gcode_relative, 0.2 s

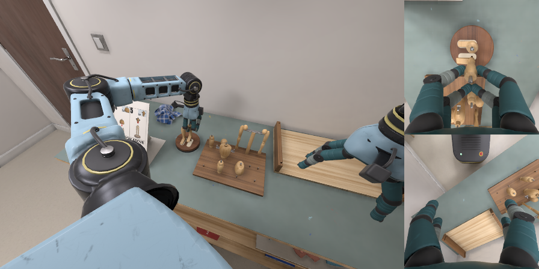R 412 6 325, 0 0 -100, 0 100 0, 112, tips 19 -66 131, 19 66 131, -19 66 131, -19 -66 131. L 391 497 120, 0 0 -100, 84 54 0, 15, tips 19 14 131, 19 -17 131, -19 -5 128, -19 6 127. Base. Head 52 46. Camera 104 66 608, 43 55 -72, 78 -62 0

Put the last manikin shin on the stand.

T2 G91 G1 X-0.4 Y-0.1 Z-5.3 A0.0 B0.0 C0.0 S0.2
